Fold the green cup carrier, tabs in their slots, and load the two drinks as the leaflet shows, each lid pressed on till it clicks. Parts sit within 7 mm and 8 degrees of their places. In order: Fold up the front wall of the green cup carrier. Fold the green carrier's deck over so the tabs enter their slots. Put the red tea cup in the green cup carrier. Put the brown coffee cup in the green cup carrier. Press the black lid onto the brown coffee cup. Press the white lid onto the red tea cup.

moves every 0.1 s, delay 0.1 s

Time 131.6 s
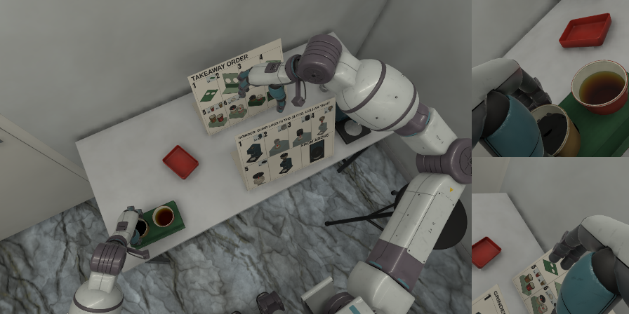C569 R524695376501600500412502547099t521498653i530618655m506618654e643682323 L415790291500600500513500401061t521485653i530404654m506403654e393774160

L501509500
L501504500
hold
hold
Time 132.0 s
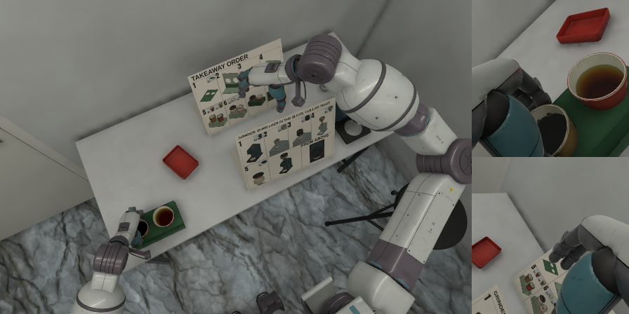C569 R524695376501600500412502547099t521498653i530618655m506618654e643682323 L415793291500600500513500401061t521485653i530404654m506403654e393775160

L500501500m500505500
Lt500494500i500502500m500499500
Lt500506501i500489501m500489501
L500499500t500514500i500482500m500481500
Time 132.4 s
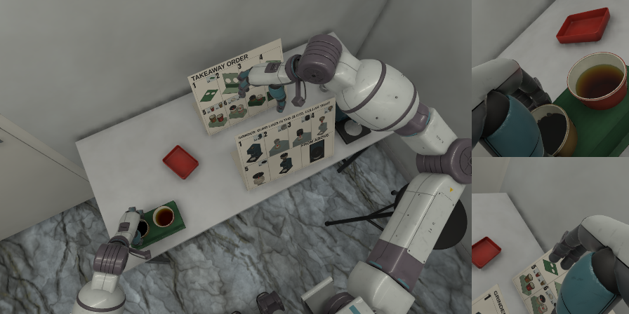C569 R524695376501600500412502547099t521498653i530618655m506618654e643682323 L415793291500600500513500401064t521486653i530402655m506400654e394775160

L500493500t500515500i500481500m500483500
L500486500
L500476502t500504500i500496500
L501469505
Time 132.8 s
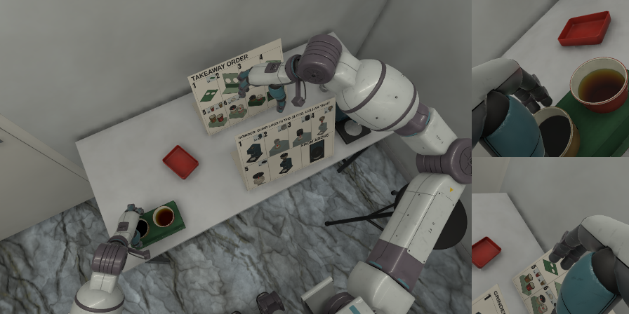C569 R524695376502600500412502547099t521498653i530618655m506618654e643682323 L415789291500600500513500401096t521500653i530383655m506384654e393775160

L502460510
L502456515
L503454521
L504455525
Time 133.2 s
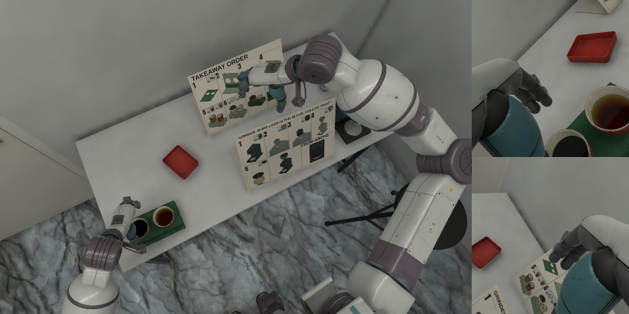C569 R524695376502600500412502547099t521498653i530618655m506618654e643682323 L416771297500600500513500401096t521501653i530383655m506384654e389770174

L505454526
L505454527
L505454527
L505455527500501500500
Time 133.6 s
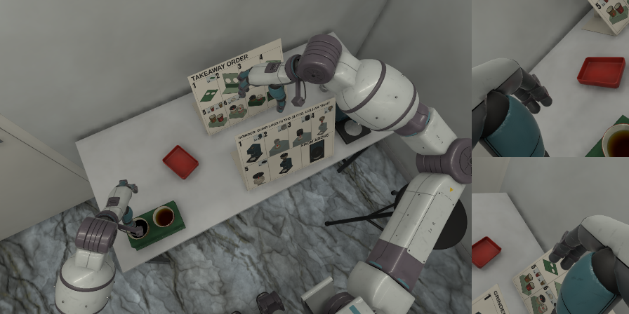C569 R524695376502600500412502547099t521498653i530618655m506618654e643682323 L418752308500600500513500401096t521501653i530383655m506384654e388763194

L505455526
L505455527
L505455527
L505455526e500466538
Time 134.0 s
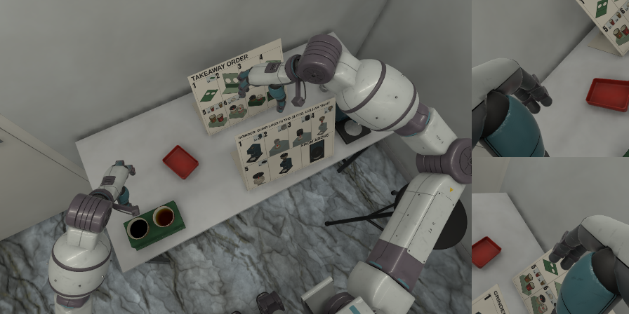C569 R524695376502600500412502547099t521498653i530618655m506618654e643682323 L419736317500600499512499401096t521501653i530383655m506384654e388756208

L504456525e493456529
L503458524e494456525
L503464521
L504470518
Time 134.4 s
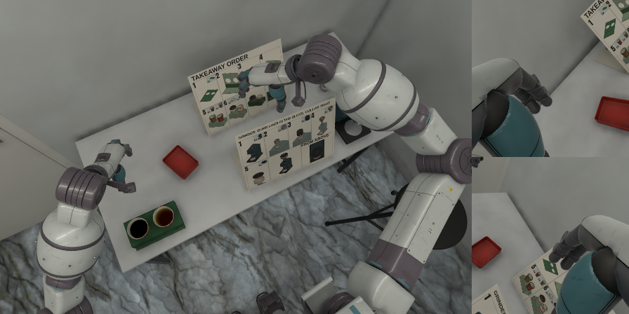C569 R524695376502600500412502547099t521498653i530618655m506618654e643682323 L421717328500600499512499401096t521501653i530383655m506384654e387737224

L503479513
L501484510e498482507
L500492505e496487500
L499496501
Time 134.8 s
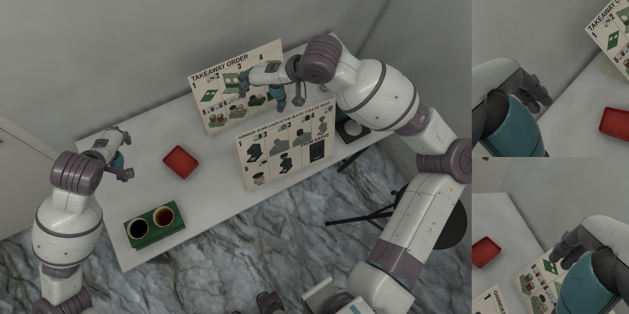C569 R524695376502600499412502547099t521498653i530618655m506618654e643682323 L421710333500600499512499401096t521501653i530383655m506384654e387730229

hold
hold
hold
Le495494496
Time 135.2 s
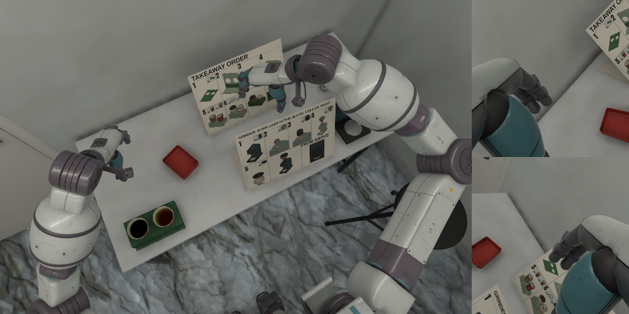C569 R524695376502600500412502547099t521498653i530618655m506618654e643682323 L422710332500600500512500401096t521501653i530383655m506384654e387730228

Le488482488
Le483472482
L499498499e483468481
Le484469481
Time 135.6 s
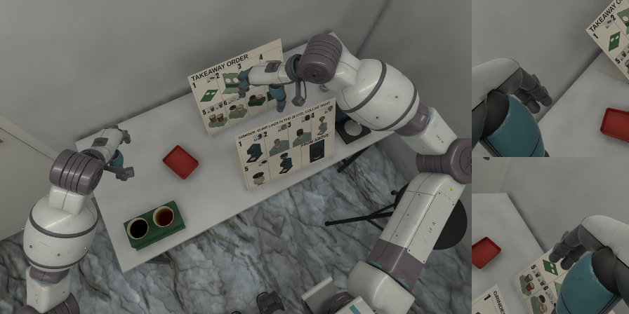C569 R524695376501600500412502547099t521498653i530618655m506618654e643682323 L422710332499600499512500401096t521501653i530383655m506384654e382720223

Le486467482
Le488467482
Le489467481
Le491467483
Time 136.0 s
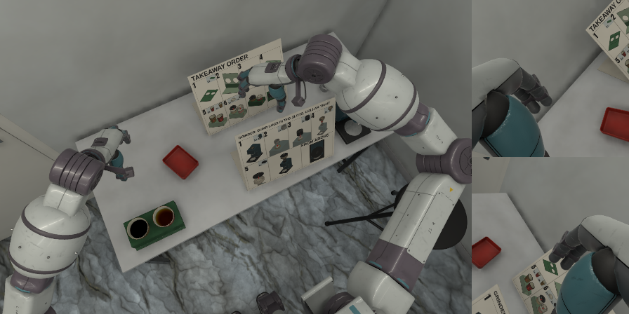C569 R524695376501600500412501547099t521498653i530618655m506618654e643682323 L422710332499600499512499401096t521501653i530383655m506384654e377707216

Le492467483
Le494468485
Le496467486
Le497468486
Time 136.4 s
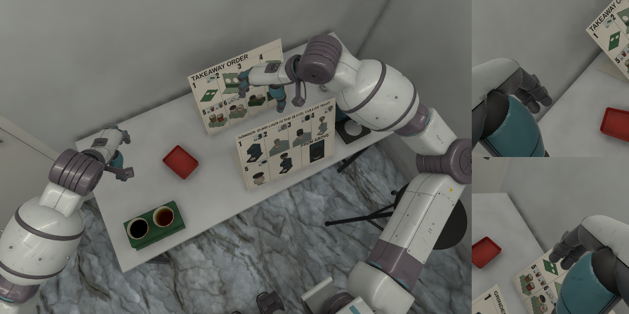C569 R524695376501600500412502547099t521498653i530618655m506618654e643683323 L422710332499600499512499401096t521501653i530383655m506384654e375697211

Le499467488
Le499469489
Re500500500 Le501467488
Le502468488
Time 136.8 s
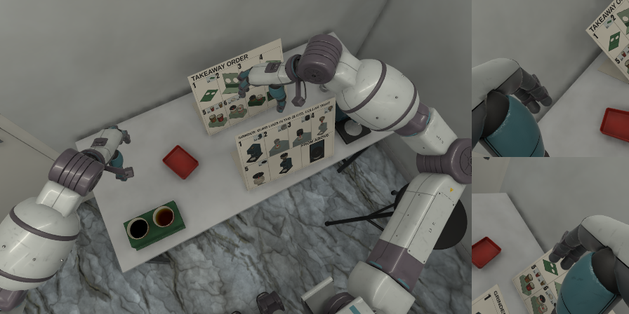C569 R524695376501600500412502547099t521498653i530618655m506618654e643682323 L422710332500600499512499401096t521501653i530383655m506384654e374683207

Le504467490
L500500500e505467490
Le506468491
Le507470492
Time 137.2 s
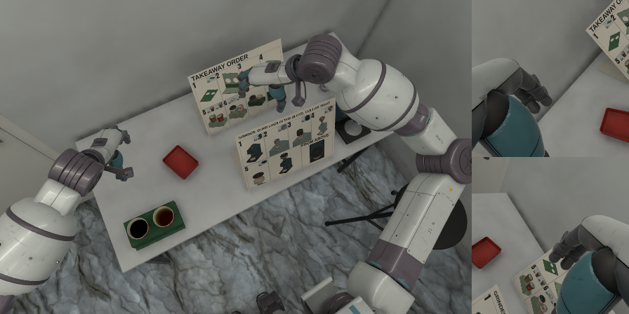C569 R524695376501600500412501547099t521498653i530618655m506618654e643682323 L422710332500600500512500401096t521501653i530383655m506384654e377667202

Le507475495
hold
hold
hold
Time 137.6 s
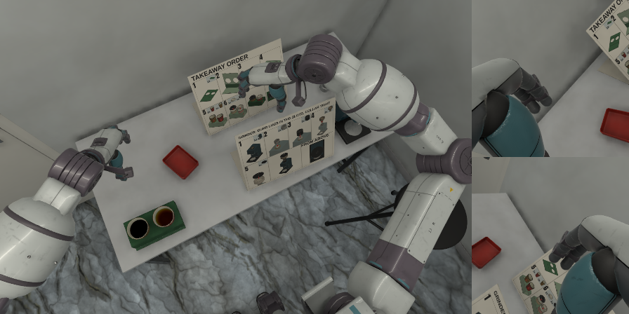C569 R525695376501600500412502547099t521498653i530618655m506618654e643682323 L422710332500600500512500401096t521501653i530383655m506384654e379660201

L499500500
hold
hold
B501499499
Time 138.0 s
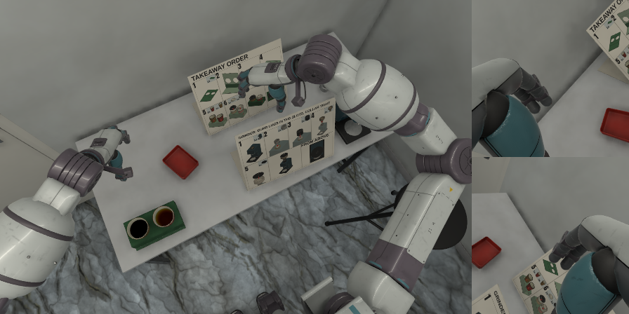C569 R524695376502600500412502547099t521498653i530618655m506618654e643682323 L422710332500600500512500401096t521501653i530383655m506384654e378660201

B502496498
B504492496
B506488494
B508484491
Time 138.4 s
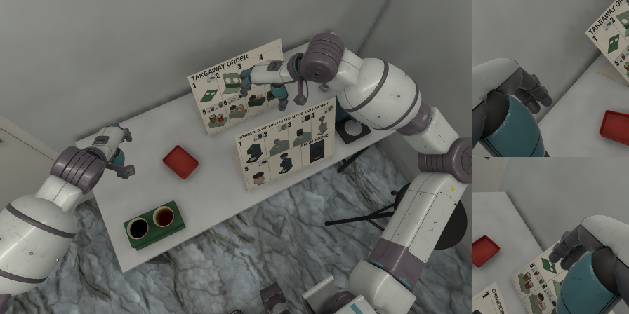C569 R527695378502600500412502548099t521498653i530618655m506618654e646682325 L424710336500600500511500401096t521501653i530383655m506384654e380661205

B510481490
B511478488
B513475487
B514472485
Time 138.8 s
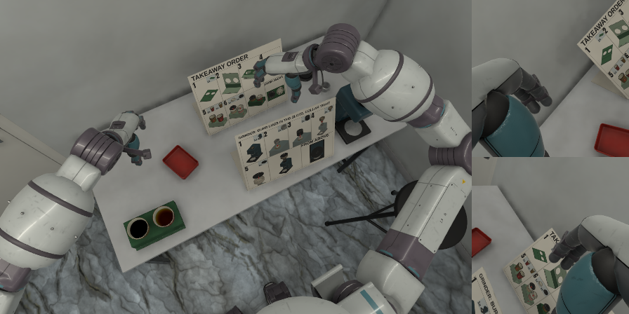C569 R539695387502600500414502551099t521498653i530618655m506618654e656682330 L435710348500600500508500400096t521501653i530383655m506384654e386660219

B516469483
B517466481
B518464480
B519462480
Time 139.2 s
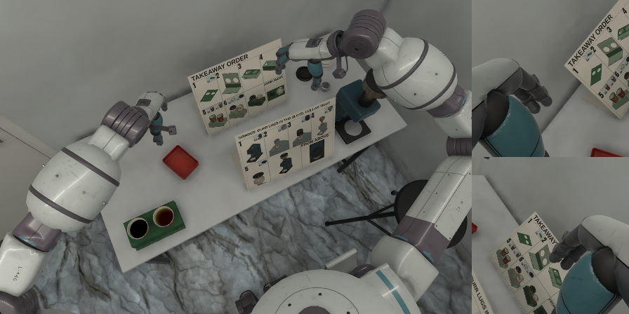C569 R558695400502600499417502555099t521498653i530618655m506618654e671682336 L451710366500600500503500400096t521501653i530383655m506384654e396660239

B520461479
B520460479
B520459478
B521458477
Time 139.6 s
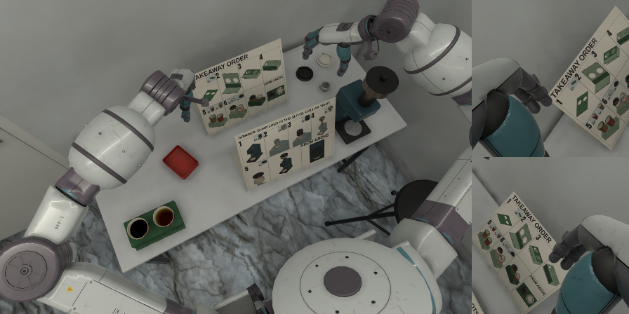C569 R580695414501600499420502560099t521498653i530618655m506618654e690682344 L472710387500600500497500400096t521501653i530383655m506384654e409660263

B522457477
B521457477
B521458478
B521459478
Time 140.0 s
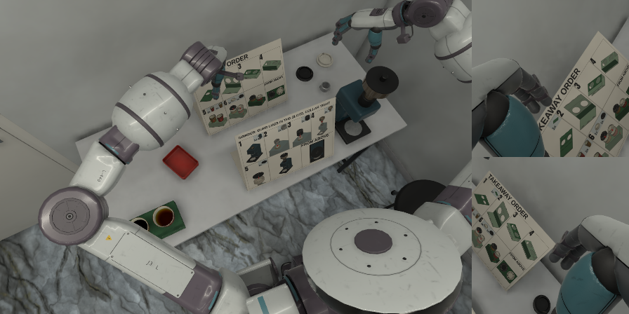C569 R606695427501600499424502565099t521498653i530618655m506618654e710683350 L496710407500600499490499400096t521501653i530383655m506384654e425660288

B520460478
B519461479
B518463480
B518465481
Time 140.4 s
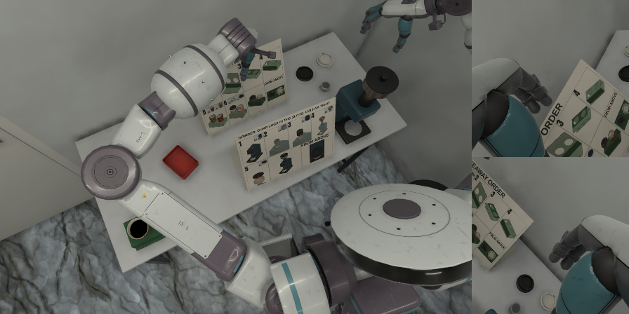C569 R630695438501600499428501569099t521498653i530618655m506618654e729682355 L519710425500600500484500401096t521501653i530383655m506384654e441660310

B517467482
B515470484
B514473486
B512476487
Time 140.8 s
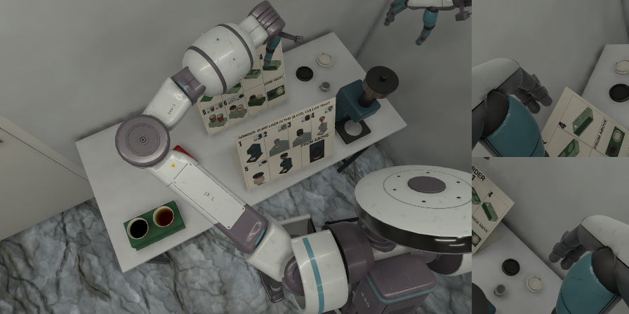C569 R649695446501600499431501573099t521498653i530618655m506618654e745683358 L538710438500600499480499402096t521501653i530383655m506384654e455660326

B511479488
B509482490
B508486492
B505490495
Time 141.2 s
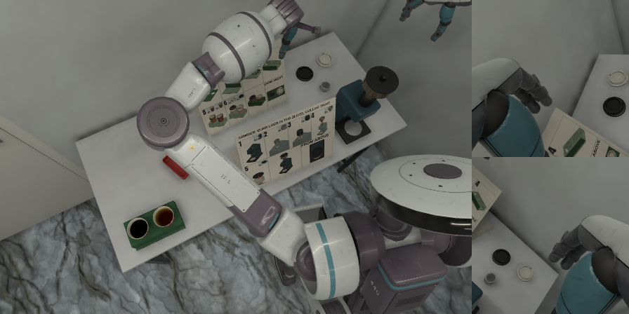C569 R661695450501600499433501575099t521498653i530618655m506618654e754682359 L549710445500600500477499403096t521501653i530383655m506384654e463660336

B503493497
hold
hold
hold
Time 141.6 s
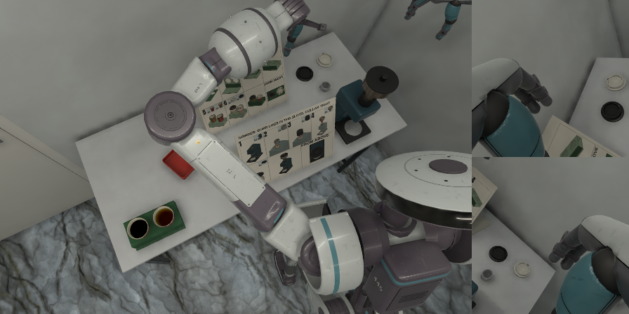C569 R663695450501600499434501575099t521498653i530618655m506618654e756682360 L552710446500600500476500403096t521501653i530383655m506384654e465660338

hold
hold
hold
hold
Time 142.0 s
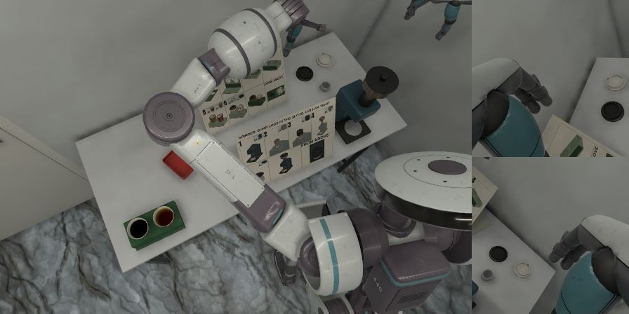C569 R663695450501600499434502575099t521498653i530618655m506618654e756682360 L552710446500600500476500403096t521501653i530383655m506384654e465660338

hold
hold
R497505504t500502500i500499500m500498500 L503506503500499500500t500499500m500502500
R494512508500499500500t500505500i500495500m500495500 L507513507t500497500i500503500m500503500
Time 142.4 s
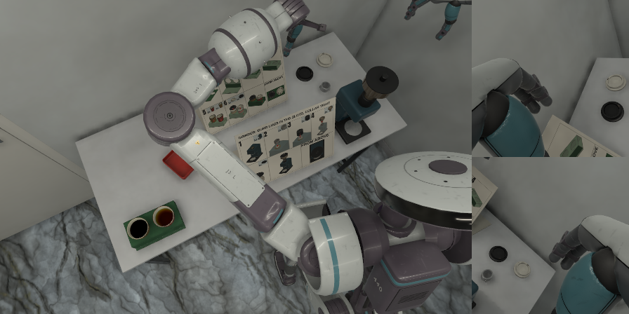C569 R663695451501600499434501575099t521498653i530618655m506618654e756683360 L552710446500600500477500403096t521500653i530383655m506384654e465661338

R490521514500498500500t500504500i500498500m500499500 L512521512500498500500t500496500i500501500m500501500
R487527518500497500500t500501500m500499500 L516527516500497500500t500499500m500501500
R483533522500497500500t500501500i500499500m500499500 L520534519500496500500e518505523
R480538525500497500500t500505500i500496500m500497500 L523539522500495500500t500496500i500503500m500502500
